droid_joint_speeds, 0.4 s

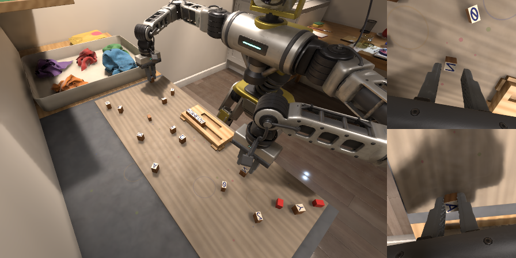R joints 91 95 -98 123 -94 84 -69, 306 -402 40, 0 0 -100, 99 12 0, 19. L joints 84 65 -85 128 88 -91 -111, 340 234 66, 0 -1 -100, 10 -99 1, 31. Torso joints 328. Base. Camera 640 348 513, -43 -53 -73, -78 62 2

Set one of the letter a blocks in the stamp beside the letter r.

[0.15, -0.03, 0.26, 0.08, 0.22, 0.35, 0.11, 1.00, 0.00, 0.00, 0.00, 0.00, 0.00, 0.00, 0.00, 0.72, 0.000, 0.000, 0.000, 0.000]
